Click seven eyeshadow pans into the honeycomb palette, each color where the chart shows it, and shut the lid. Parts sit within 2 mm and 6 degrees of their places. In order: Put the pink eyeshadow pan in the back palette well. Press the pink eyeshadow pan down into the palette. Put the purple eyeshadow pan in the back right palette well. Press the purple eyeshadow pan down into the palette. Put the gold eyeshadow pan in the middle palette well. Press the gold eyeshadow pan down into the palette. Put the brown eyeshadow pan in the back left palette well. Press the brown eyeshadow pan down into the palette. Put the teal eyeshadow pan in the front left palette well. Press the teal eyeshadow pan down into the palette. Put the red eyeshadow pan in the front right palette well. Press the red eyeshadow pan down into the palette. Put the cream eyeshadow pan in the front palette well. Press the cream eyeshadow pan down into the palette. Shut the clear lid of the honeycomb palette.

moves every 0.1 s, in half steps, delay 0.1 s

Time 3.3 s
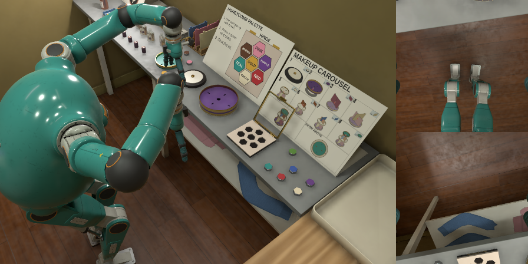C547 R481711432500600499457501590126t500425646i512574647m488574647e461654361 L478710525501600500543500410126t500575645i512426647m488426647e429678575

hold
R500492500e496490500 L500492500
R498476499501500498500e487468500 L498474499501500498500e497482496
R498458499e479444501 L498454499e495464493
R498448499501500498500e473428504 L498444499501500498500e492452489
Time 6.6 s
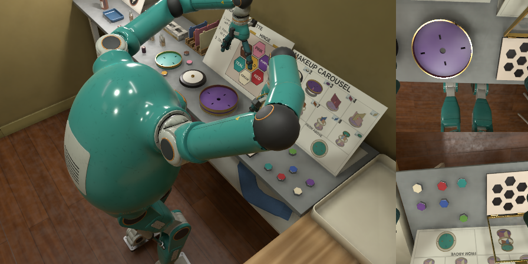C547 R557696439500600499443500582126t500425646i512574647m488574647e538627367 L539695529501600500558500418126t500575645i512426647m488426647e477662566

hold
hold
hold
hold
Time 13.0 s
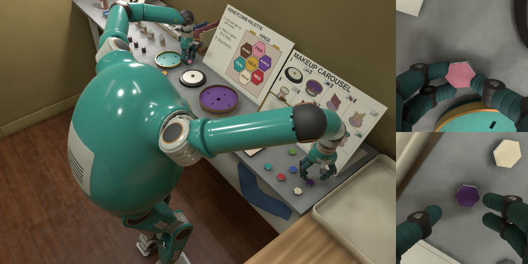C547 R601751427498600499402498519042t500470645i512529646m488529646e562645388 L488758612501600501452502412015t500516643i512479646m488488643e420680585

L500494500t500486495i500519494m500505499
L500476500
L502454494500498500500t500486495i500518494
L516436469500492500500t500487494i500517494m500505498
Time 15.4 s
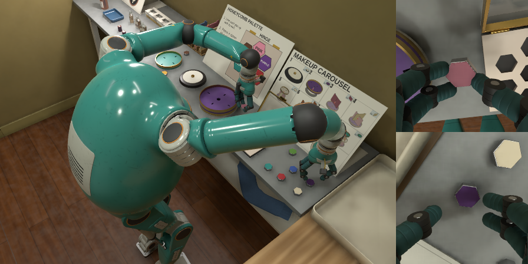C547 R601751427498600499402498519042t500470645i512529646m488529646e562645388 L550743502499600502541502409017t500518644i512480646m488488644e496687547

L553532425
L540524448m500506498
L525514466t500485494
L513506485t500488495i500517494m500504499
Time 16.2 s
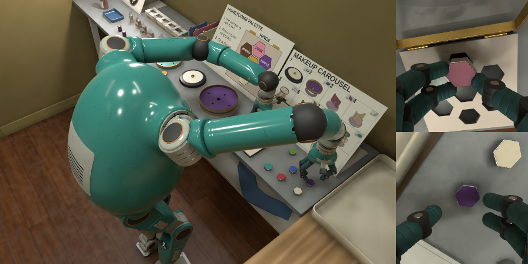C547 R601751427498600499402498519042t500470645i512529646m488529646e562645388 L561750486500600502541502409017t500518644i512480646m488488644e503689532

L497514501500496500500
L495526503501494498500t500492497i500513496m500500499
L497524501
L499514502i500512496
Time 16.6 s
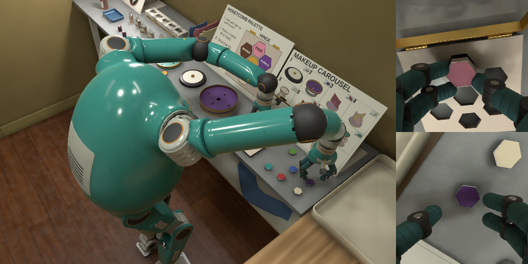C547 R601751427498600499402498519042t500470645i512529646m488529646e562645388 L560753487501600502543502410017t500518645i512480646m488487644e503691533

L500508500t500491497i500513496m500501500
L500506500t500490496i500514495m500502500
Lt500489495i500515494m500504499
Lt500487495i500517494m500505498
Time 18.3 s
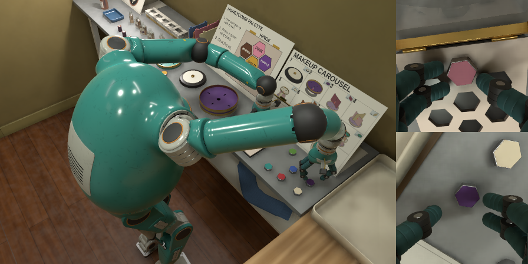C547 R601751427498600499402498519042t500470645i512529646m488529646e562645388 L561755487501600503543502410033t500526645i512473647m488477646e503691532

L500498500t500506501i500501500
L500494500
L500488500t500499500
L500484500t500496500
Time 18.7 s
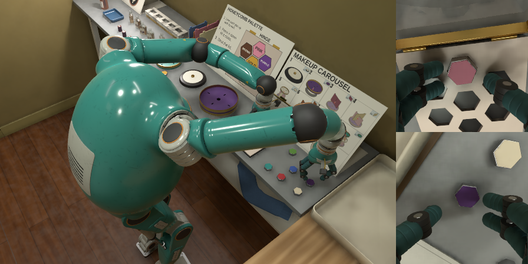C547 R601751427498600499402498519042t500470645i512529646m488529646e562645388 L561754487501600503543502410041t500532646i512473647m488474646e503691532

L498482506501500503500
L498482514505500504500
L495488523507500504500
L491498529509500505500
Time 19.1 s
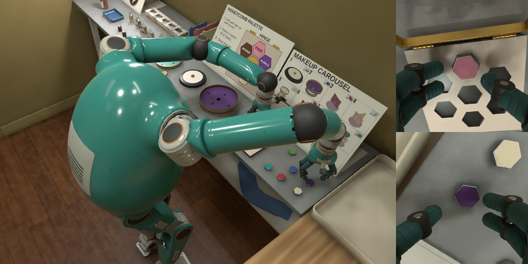C547 R601751427498600499402498519042t500470645i512529646m488529646e562645388 L560750489499600505543505410037t500528646i512473647m488474646e503688533

L493506523509500505500
L496510511
L499514504
L500516500
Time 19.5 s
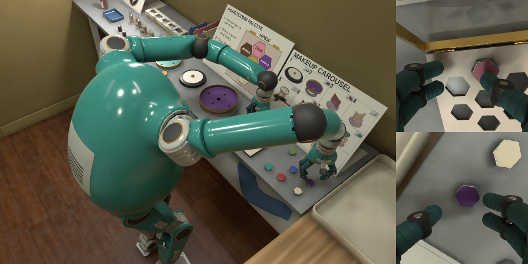C547 R601751427498600499402498519042t500470645i512529646m488529646e562645388 L559751493496599510543511410037t500528646i512473647m488474646e503688534

L500510500
hold
L499508502
hold
Lt500502501
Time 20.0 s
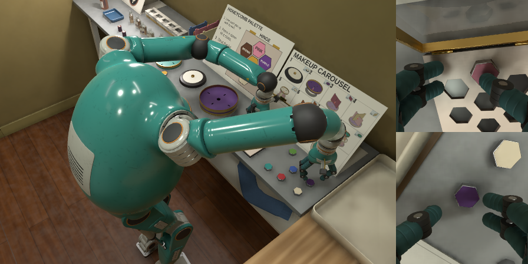C547 R601751427498600499402498519042t500470645i512529646m488529646e562645388 L559752493497600509543510410036t500526645i512473647m488474646e503689534

R498506499
R494512500502500501500
R494520500 Lt500503501
R496526501
R498522499
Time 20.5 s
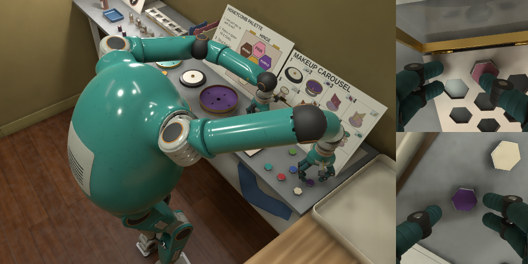C547 R600755427498600500402498519042t500470645i512529646m488529646e563647388 L559752493497600509543510410036t500526645i512473647m488474646e503689534

R500514500
R500508500 Lt500504501
hold
R500500500 L499508502t500504502
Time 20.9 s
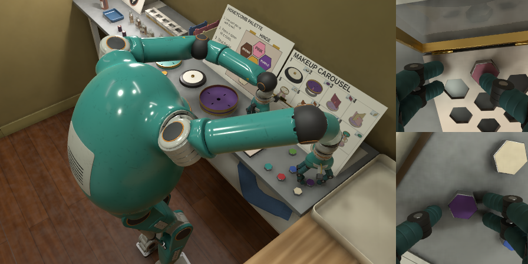C547 R599757427498600500402498519042t500470645i512529646m488529646e564648389 L559752493497600509543510410036t500527645i512473647m488474646e503689534

hold
hold
R502504501
R502506501
R502508501 Lt500505501
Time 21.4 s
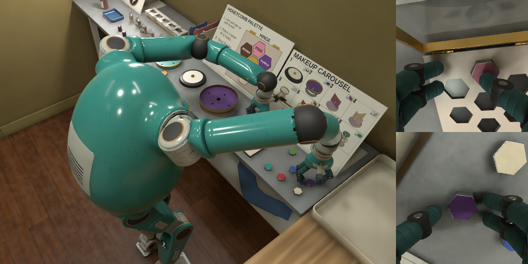C547 R599758427498600500402498519042t500470645i512529646m488529646e564648389 L559752493497600509543510410036t500527646i512473647m488474646e503689534

R502508501
R500500500 L502500501500500500500
hold
Rt500499500
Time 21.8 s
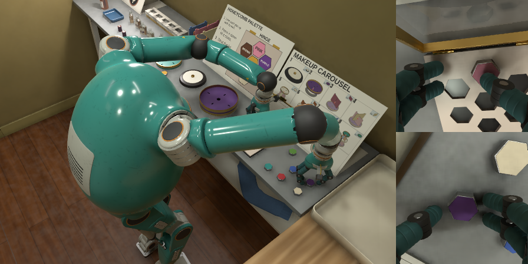C547 R599758427498600500402498519042t500470645i512529646m488529646e564648389 L559752493497600509543509410038t500529646i512473647m488474646e502689534

hold
hold
Lt500502500
Rt500508500i500492500m500492500 L494494505500498500500t500504500i500498500m500497500
Rt500511500i500488500m500488500 L484478512500494500500
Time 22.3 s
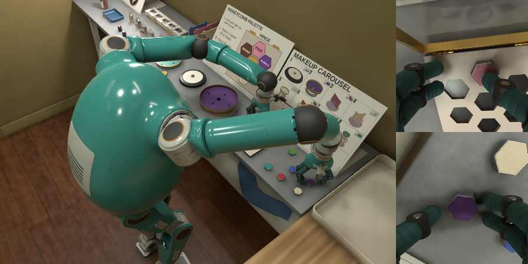C547 R600758427498600500402498519040t500471645i512528646m488528646e564648389 L559751493497600509544509410041t500531646i512473647m488473646e502688535

R499500502t500511500 L466470529500486500500t500501500
Rt500507498i500495499m500495499 L441474548499474497500t500498499
Rt500516494i500488496m500488496 L421482565499466497500
Rt500525488i500480492m500482493 L414486571499464497500
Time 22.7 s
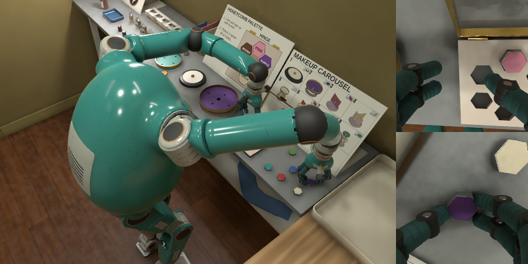C547 R600758427498600500402498519022t500480645i512520647m488518646e564648389 L549746501498600508556508417043t500532646i512472647m488471646e498687544

Rt500522489i500479491 L412486573498464499500t500499500
Rt500519491i500479492m500487495 L409488574498462499500
Rt500513495i500483494m500493498 L411486575498462499500
Rt500512496m500495498 L411488575498462499500
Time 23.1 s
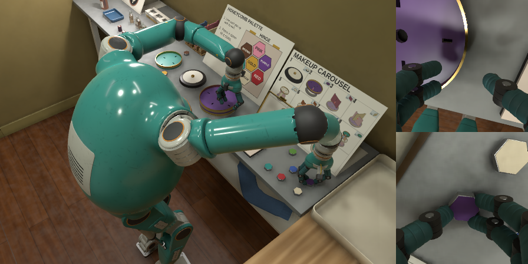C547 R600758427498600500402498519017t500483644i512520646m488513645e564648389 L528743519498600506579505438042t500530645i512471647m488471646e477686569

Rt500511496i500484494 L412486573498464499500
Ri500485495m500495498 L410488572497464501500
R500488500t500511496m500496498 L412488573497462501500
R500468500i500486495 L412486573498462499500
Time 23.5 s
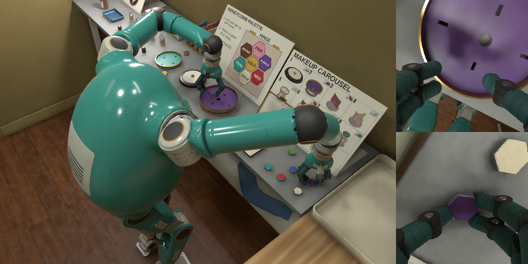C547 R600758427498600500402498519018t500482644i512520646m488514645e564648389 L511740533498600504591504459042t500530645i512471647m488471646e460684579

R489442496500496500500 L412486573498464499500
R468420494500490500500i500486496m500495499e472472437 L412488573497464501500
R456414492498486499500t500512496e467478425 L412490573497464501500
R451424491499484497500t500514495i500484495m500493498 L413492575498466499500
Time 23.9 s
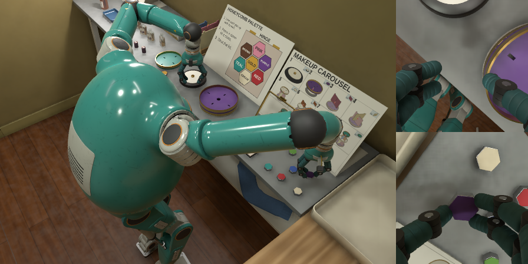C547 R595744426498600501401498515018t500482644i512520647m488514645e560643381 L492737549498600502599502486042t500530645i512471647m488471646e432678586

R456442492499486497500t500515494i500483494m500492497 L416502580498472499500
R468462494500490500500 L418514585499480502500
R482478496499494502500t500514494m500493497 L425526590500488500500
Rt500511496i500486495m500496498 L430534593
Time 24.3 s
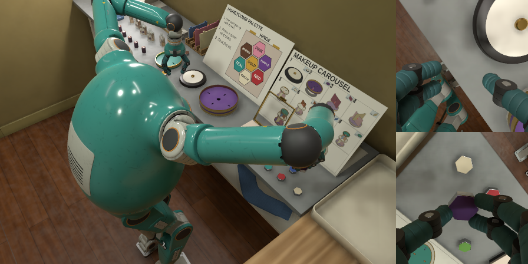C547 R587733425500600500400500505018t500482645i512520647m488514645e553642367 L472740569498600500600502505042t500530645i512471647m488471646e401664580

Rt500508497i500488496m500498499 L437536587
L447534575
L459528556
L473522538
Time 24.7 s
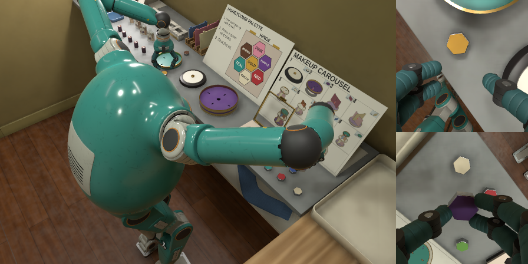C547 R587732425500600500400500505019t500482645i512520647m488514645e553642367 L460747586498600500600502505042t500530645i512471647m488471646e393658576

L485516520
hold
hold
hold
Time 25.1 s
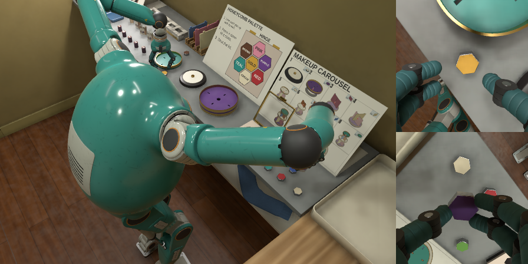C547 R587733425499600500400499505019t500482645i512520647m488514645e553642367 L458749588498600500600502505042t500530645i512471647m488471646e393658576

L500500500
Re498488508
Re496480513
R499500497
R491506482e492502485
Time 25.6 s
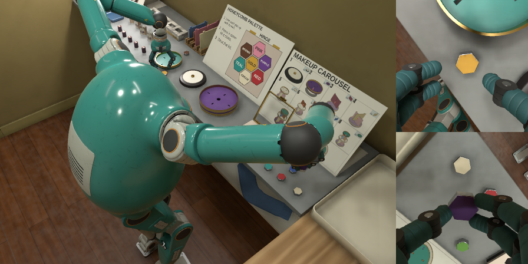C547 R586733425499600500400499505019t500482645i512520647m488514645e553640368 L458749588498600500600502505042t500530645i512471647m488471646e393658576

R482512465500498500500
R476516457
R473518454498498499500
R471520451498496499500e479602414
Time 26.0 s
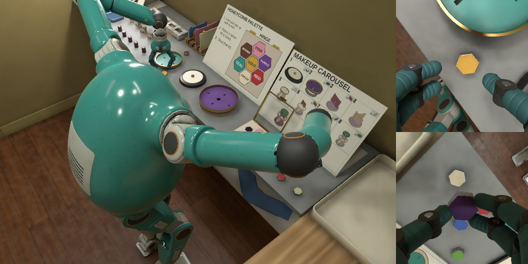C547 R583735419499600500400499503019t500482645i512520647m488514645e550644360 L458749588498600500600502505042t500530645i512471647m488471646e393658576

R466524447500496500500e469644406
R460532435499496502500t500510496i500486495m500496499e447648410
R454534439498494499500t500512495i500484494m500495498
R456526492498490499500t500514495i500483494m500493498
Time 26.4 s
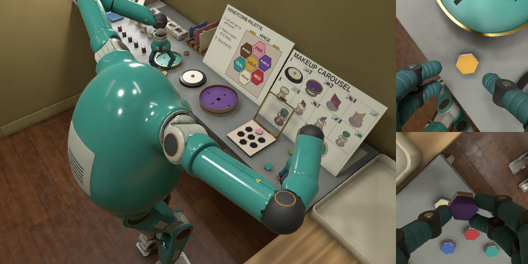C547 R575741406500600501400500500018t500482645i512520647m488514645e539677338 L458749588498600500600502505042t500530645i512471647m488471646e393658576

R464516547497486501500
R480508557497490501500t500512495i500485494m500495498
R490502545499494502500t500513495i500484494m500494498e537450537
R495498534m500495498e530472532
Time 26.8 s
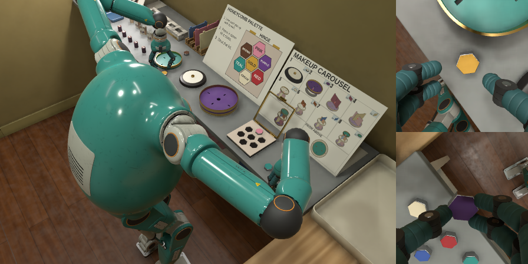C547 R568744412500600499400500492018t500482645i512520647m488514645e545669343 L458749588498600500600502505042t500530645i512471647m488471646e393658576

R498498533502498501500t500510496i500486495m500497499e525502521
R497500535t500509497i500487495m500498499e525540514
R497500543502496501500t500508498i500488496m500499500e528572517 Le498500499
R494500559499494502500
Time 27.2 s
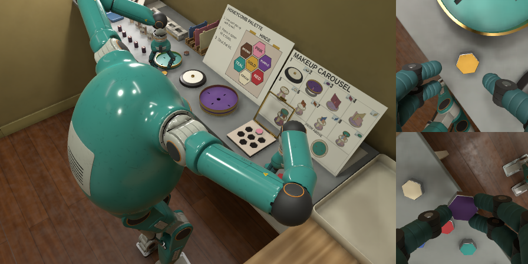C547 R567744421500600499401500489019t500481645i512520646m488514645e552674349 L458749588498600500600502505042t500530645i512471647m488471646e393658576

R492500577499492502500t500509497
R493498594500490500500
R491498606500490500500t500508497i500489496
R490496612499490502500t500507497e552552615
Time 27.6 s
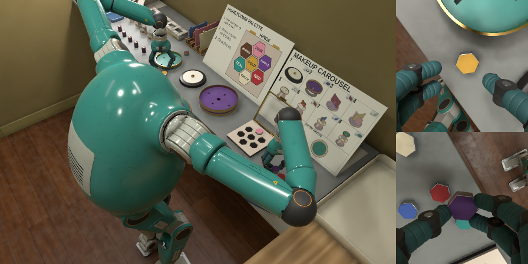C547 R566744439499600499402499482019t500481645i512520646m488514645e564695367 L458749588498600500600502505042t500530645i512471647m488471646e393658576

R490496612501488503500m500499500e545522615
R490498610502488501500i500490497e538504611
R491500608502490501500t500509497i500489496e530500610
R492506598502490501500t500511496i500487495m500496498e522492597
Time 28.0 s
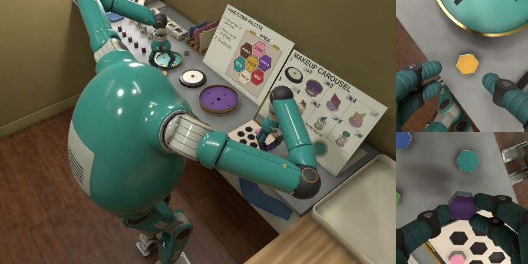C547 R564743463498600498404498474019t500481645i512519646m488514646e573698392 L458749588498600500600502505042t500530645i512471647m488471646e393659576

R492522577500492500500t500512496i500486495e509500576
R496530547500494500500t500513495m500495498
R500532519t500514495i500485495
R501526503
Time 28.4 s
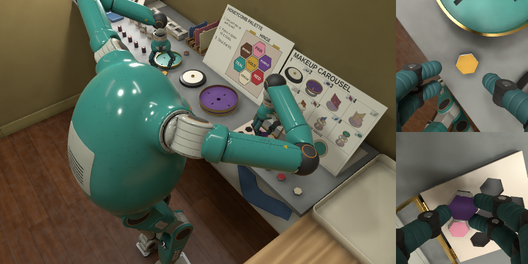C547 R562747477498600498405498468018t500481645i512519646m488514645e574699404 L458749588498600500600502505042t500530645i512471647m488471646e393658576

Rt500509497i500489496m500499500
Rt500508497
hold
hold
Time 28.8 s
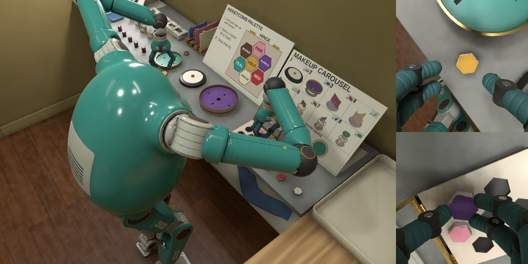C547 R563750477498600498405498468019t500481645i512520646m488514645e574700403 L458749588498600500600502505042t500530645i512471647m488471646e393658576

R497500503
R493502508
R493510508
R497518503
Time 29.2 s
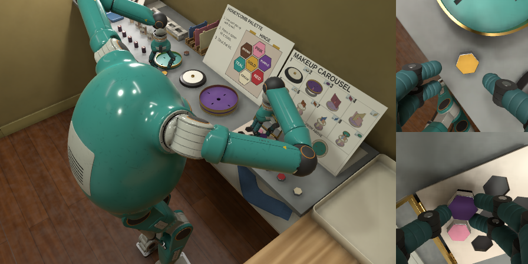C547 R562750478498600498405498468019t500481645i512520646m488514645e574701405 L458749588498600500600502505042t500530645i512471647m488471646e393658576

R500518500
R500514500
R500510500
R500506500
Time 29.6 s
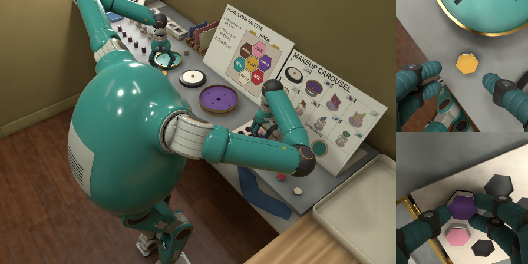C547 R561753479498600498405498469019t500481645i512520646m488514645e573702404 L458749588498600500600502505042t500530645i512471647m488471646e393658576

R500504500
hold
Rt500509497i500488496m500498499
Rt500511496i500486495m500496498
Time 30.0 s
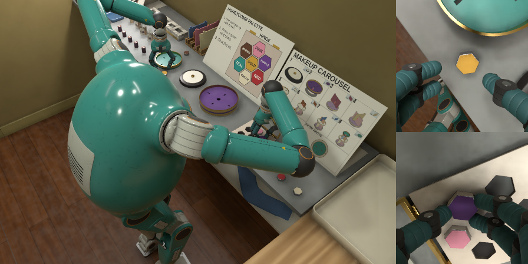C547 R561754479498600499405498469019t500481645i512520646m488514645e573702404 L458749588498600500600502505042t500530645i512471647m488471646e393658576

Rt500512496m500495498
Rt500506498i500493498m500498499
R498500499t500499500i500501500m500501500
Rt500498500i500502500m500502500
